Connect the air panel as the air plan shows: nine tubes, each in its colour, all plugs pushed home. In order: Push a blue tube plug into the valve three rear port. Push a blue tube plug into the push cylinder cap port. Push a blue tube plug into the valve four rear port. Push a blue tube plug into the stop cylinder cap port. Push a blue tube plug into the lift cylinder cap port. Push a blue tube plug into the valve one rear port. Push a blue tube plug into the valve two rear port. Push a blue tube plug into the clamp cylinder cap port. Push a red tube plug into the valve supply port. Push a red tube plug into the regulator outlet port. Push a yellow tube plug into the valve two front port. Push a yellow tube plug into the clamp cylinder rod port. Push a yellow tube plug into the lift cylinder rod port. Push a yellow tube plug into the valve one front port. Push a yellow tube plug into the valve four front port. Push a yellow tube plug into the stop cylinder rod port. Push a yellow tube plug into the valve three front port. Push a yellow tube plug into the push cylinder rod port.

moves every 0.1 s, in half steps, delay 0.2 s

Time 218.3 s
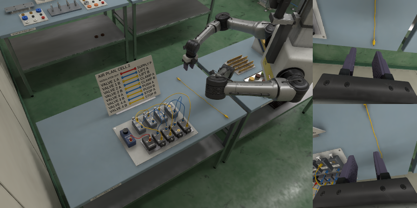C549 R574804594498600501587501550038e630746652 L621804536501600500587499550038e585726470

R491530544524484519500 L558530485474484482500
R473538561526490520500 L538536488473490478500
R458544575527496522500 L520542490473496476500
R452552575527500522500 L508552492473500476500e512542522
R456562570527502522500 L506564492475500478500
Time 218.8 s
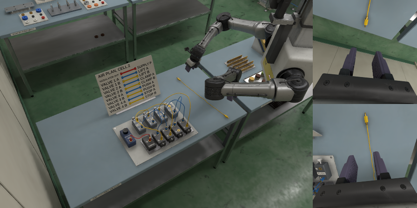C549 R575812602482596520575500566038e633747654 L639812531517596479576500565038e587737479

R464572557525500522500 L506574492476500480500
R473578545522500521500 L507578494478500481500
R482578532519500516500e491538473 L505576497484500486500
R488570518514500513500e491534473 L503568497487502491500
R494556508509500510500 L499556498490502492500
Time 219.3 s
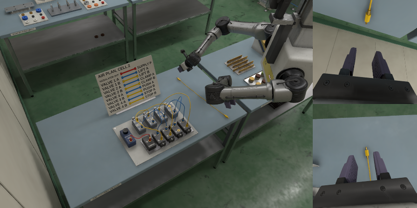C549 R564830619464583542575500566038e633755651 L641830529537583458576500566038e592753484

R499544502506500507500 L500542500495500495500
R498524501 L500524500498500499500
hold
L498500501
hold
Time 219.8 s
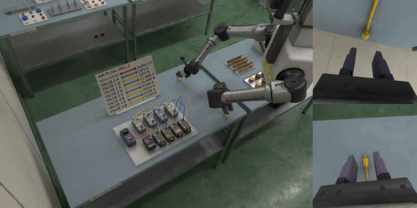C549 R562844622458577548575500566038e632762645 L642844529542576451576500565038e597763488

hold
hold
L498500501
R498500501
hold
hold
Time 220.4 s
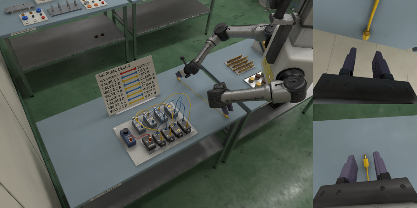C549 R562844622458577548575500566038e632762645 L642844529542577451576500565038e597763488

hold
R499514496500502500492 L498514499500498500492
R498530494 L497530497
R498536494 L498536494
R499534498 L499536498
R500528500 L500528500e515528494
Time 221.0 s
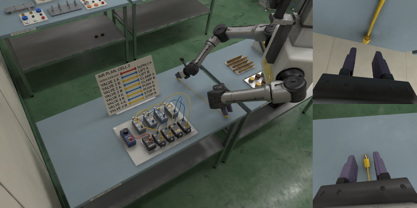C549 R562848621458577549576500565030e631765642 L641848528542577451575500566033e599766488

R502522501 L500520500e513526488
L499512498
hold
R498500501 L500500500
R500500500502500499470 L502498499500500500470
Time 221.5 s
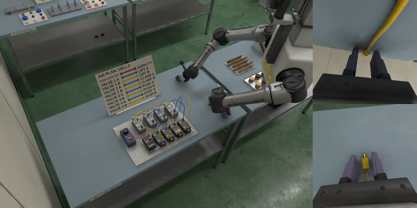C549 R562854621458577549576500565030e631768640 L641854528542577451575500566030e602771487

hold
L500500500
R498500501
hold
hold
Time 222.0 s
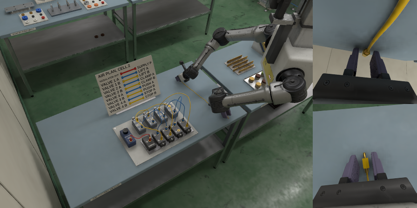C549 R562853621458576549576499565030e630768640 L641853528542577451575500566024e602771487

hold
hold
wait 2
R503486497487502491500 L495486505513500509500
R508472492476502481500 L492472508524500519500
R507466488473500478500 L487466512527500524500
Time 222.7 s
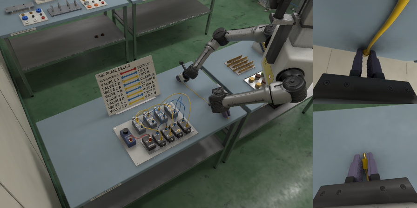C549 R562853621458576549576499565014e630768640 L641854528542577451576500566014e602771487

R511470487473500476500 L487468514527500524500
R512470484471500477500 L490470515527500522500
R514470484473500476500 L488472516527500522500
R514470484473500476500 L486472516527500522500
R516472481473500476500 L484470517527500522500
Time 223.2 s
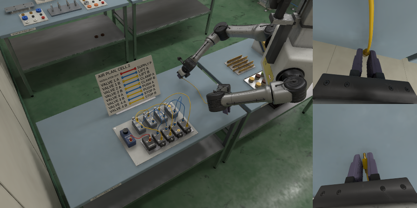C549 R564845618476593529576500565014e632760646 L638845531524593472576500565014e595762481

R516470481473500478500 L484470519527500522500
R516468481473500478500 L484468519527500524500e489476490
R516466481473500476500 L482466519527500524500
R516462481473500476500e498484507 L482462519527500522500
R517456479473500476500e500482508 L483456521527500522500
